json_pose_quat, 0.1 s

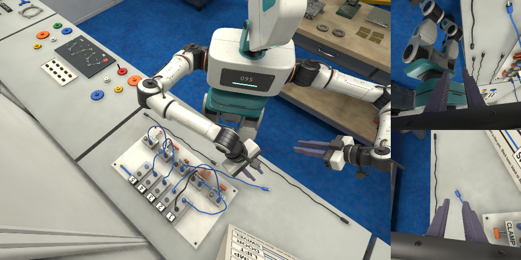R 474 93 1032, 3 56 -83, 70 -60 -38, 27. L 322 265 1032, -36 -62 -70, 86 -51 1, 27. Base. Camera 737 -93 1767, -48 -9 -87, -19 98 0
{"right": {"position": [0.474, 0.093, 1.032], "rotation": [0.264, -0.886, -0.360, -0.127], "gripper": 0.027}, "left": {"position": [0.322, 0.265, 1.032], "rotation": [0.194, 0.802, 0.453, -0.336], "gripper": 0.027}, "base": [0.000, 0.000, 0.000]}

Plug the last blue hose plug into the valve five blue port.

{"right": {"position": [0.471, 0.115, 1.009], "rotation": [0.267, -0.853, -0.420, -0.160]}, "left": {"position": [0.322, 0.266, 1.031], "rotation": [0.191, 0.804, 0.454, -0.334]}}
